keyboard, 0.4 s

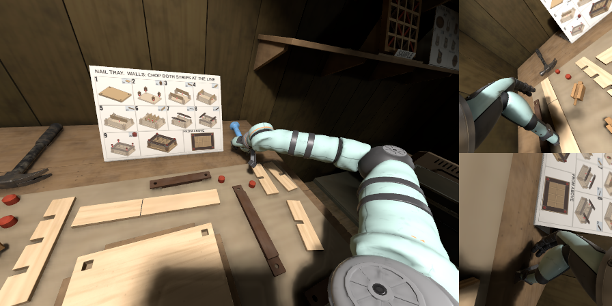R 106 382 548, 33 79 52, -85 1 53, 40, tips 13 13 105, 18 66 105, 4 65 105. L -437 212 15, 0 100 0, 56 0 -83, 81, tips 13 10 103, 18 -89 104, 3 -90 105. Base. Head -35 25. Camera 400, 8 59 80, 99 -14 0

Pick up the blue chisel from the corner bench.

R> d1 r26 w10 q6
